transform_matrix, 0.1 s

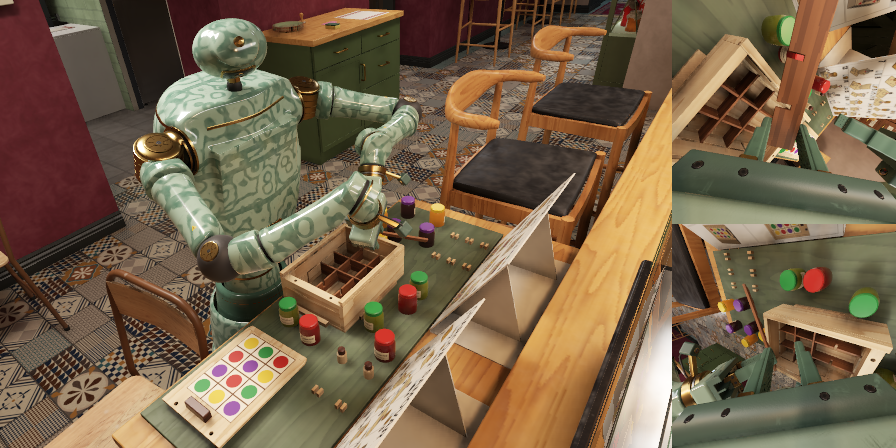R 524 -25 217, -19 54 -82, 22 -79 -57, 30. L 458 37 178, 30 -57 -77, 47 -62 64, 35. Base. Camera 1014 -724 813, -55 63 -55, 78 62 -7
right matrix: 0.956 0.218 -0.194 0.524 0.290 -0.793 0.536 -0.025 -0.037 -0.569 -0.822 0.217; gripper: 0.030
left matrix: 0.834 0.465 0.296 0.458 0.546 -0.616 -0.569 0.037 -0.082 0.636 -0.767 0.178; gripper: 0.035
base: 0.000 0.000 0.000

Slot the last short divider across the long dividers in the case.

right matrix: 0.955 0.222 -0.196 0.525 0.294 -0.790 0.537 -0.024 -0.036 -0.571 -0.820 0.218
left matrix: 0.892 0.340 0.297 0.428 0.448 -0.589 -0.673 0.004 -0.054 0.733 -0.678 0.189; gripper: 0.000
